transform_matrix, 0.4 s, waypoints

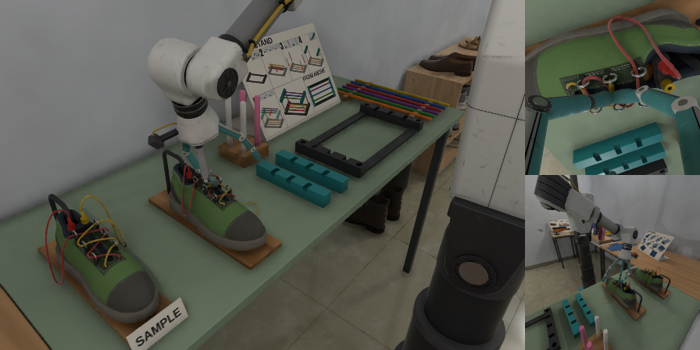R 519 -43 925, 8 -30 -95, 61 -74 29, 64, tips 0 -3 199, 5 3 199, -93 53 196. Camera -10 487 1419, 51 -67 -54, -80 -61 1
matrix: 0.791 0.607 0.083 0.519 0.600 -0.741 -0.301 -0.043 -0.121 0.288 -0.950 0.925; gripper: 0.064; thumb: 0.000 -0.003 0.199; index: 0.005 0.003 0.199; middle: -0.093 0.053 0.196

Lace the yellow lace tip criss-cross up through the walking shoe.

matrix: 0.790 0.607 0.083 0.521 0.601 -0.741 -0.301 -0.036 -0.121 0.288 -0.950 0.925; gripper: 0.063; thumb: 0.000 0.002 0.197; index: -0.003 -0.006 0.195; middle: -0.092 0.053 0.195
